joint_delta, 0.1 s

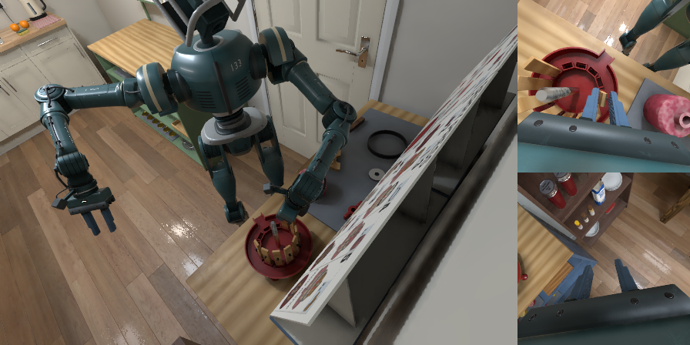R joints 41 104 -48 120 81 -53 33, 407 -469 1059, 49 -6 -87, -13 -99 0, 40. L joints 68 20 -67 70 90 -96 -87, 495 58 965, -29 -30 -91, -72 69 0, 19. Torso joints 460. Base. Camera 924 -15 1701, -64 5 -76, 26 95 -16

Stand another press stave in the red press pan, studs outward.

L515502510510510483517499 B500500500
